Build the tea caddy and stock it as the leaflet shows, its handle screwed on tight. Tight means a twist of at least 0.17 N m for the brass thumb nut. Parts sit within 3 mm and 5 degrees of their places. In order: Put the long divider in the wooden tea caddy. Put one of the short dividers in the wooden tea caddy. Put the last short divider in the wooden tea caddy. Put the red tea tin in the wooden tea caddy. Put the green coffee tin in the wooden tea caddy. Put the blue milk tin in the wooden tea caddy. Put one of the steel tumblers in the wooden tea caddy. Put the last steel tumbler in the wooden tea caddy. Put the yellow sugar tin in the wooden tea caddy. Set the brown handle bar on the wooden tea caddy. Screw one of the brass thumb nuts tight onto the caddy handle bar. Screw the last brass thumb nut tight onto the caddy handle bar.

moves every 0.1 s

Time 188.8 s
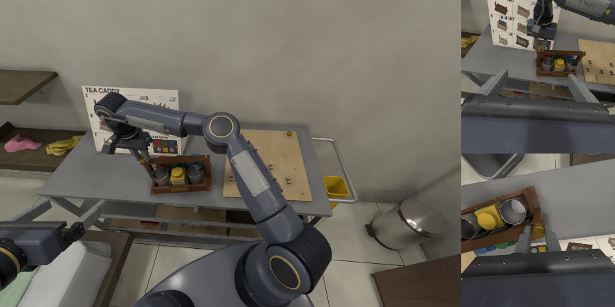C551 R418638356500600500403500524025e494588338 L416595293500553585600500500110e468549185

R501499499501555500500
R501499499501555500500
R501499499500555500500
R501499499500555501500
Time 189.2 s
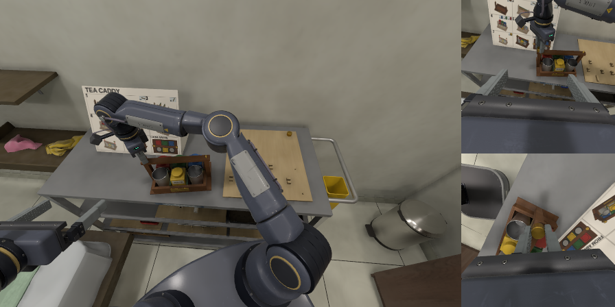C551 R418638356500600500450500587025e494586337 L416595293500553585600500500110e468549185

R501499499500554500500
R501499500500556500500
R501499500500555500500
R501499500501554500500
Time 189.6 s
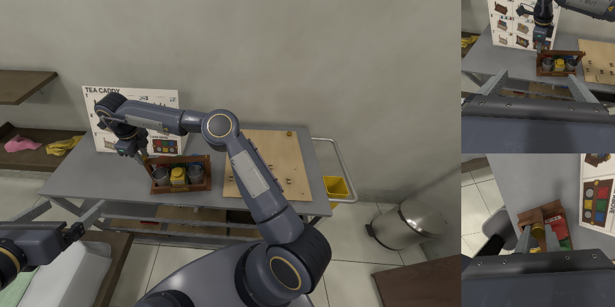C551 R418638356500600500529500596025e494584337 L416595293500553585600500500110e468549185

R501499500501554500500
R501499499500555500500
R501498499500556500500
R501498499501554500500
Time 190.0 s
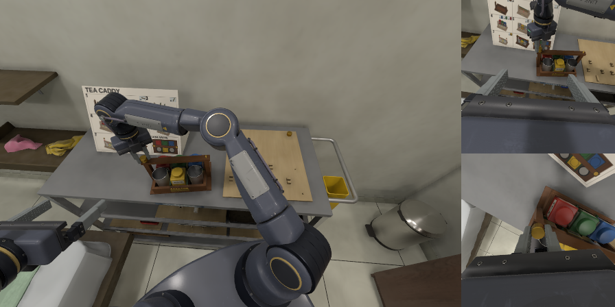C551 R418638356500600500589500546025e494582336 L416595293500553585600500500110e467549185

R501498500501556500500
R501498500500555500500
R501498499500555500500
R501498499500555500500
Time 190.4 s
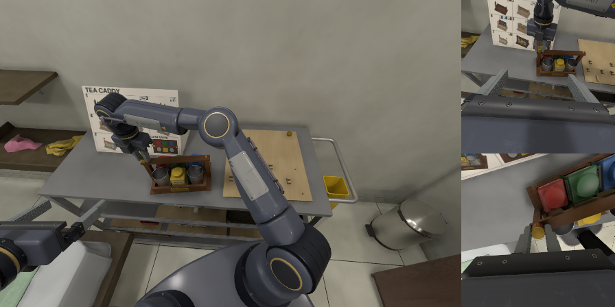C551 R418638356500600500595500468025e494580334 L416595293500553585600500500110e468549185

R501498499500556500500
R501498499500555500500
R501498500500554500500
R501498500500551500514
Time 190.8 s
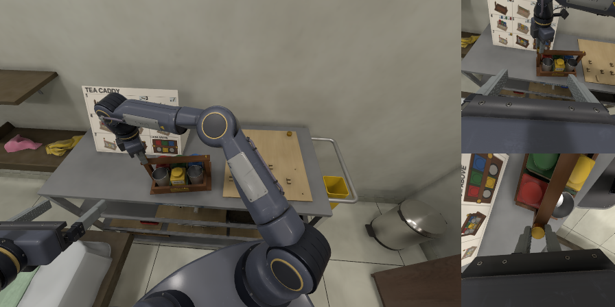C551 R418638356500600500543500409025e493578333 L416595293500553585600500500110e468549185

R501498500500532500511
R501498499500513500500
hold
hold
hold
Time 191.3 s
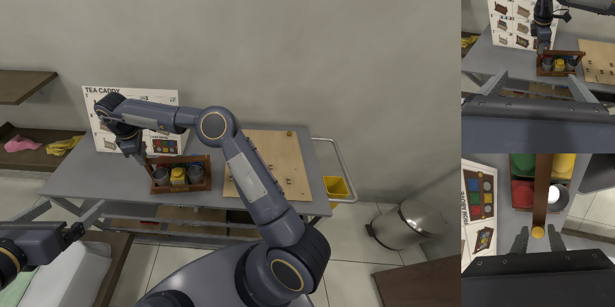C551 R418638356500600500524500403036e493577332 L416595293500553585600500500110e468549185

R501500500500496500500
R501500500500478500500
R501500499500458500500
R501499499500448500500
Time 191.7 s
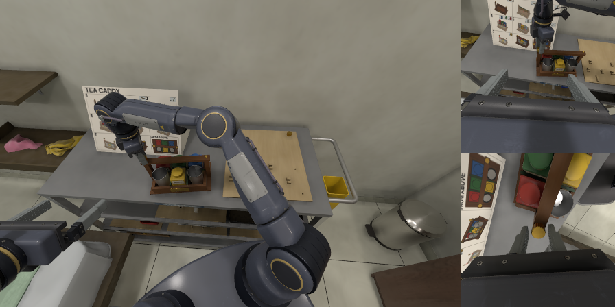C551 R418638356500600500552500415036e493578333 L416595293500553585600500500110e468549185

R501499499500444500500
R501499499500444500500
R501499500500445500500
R501499500500445500500
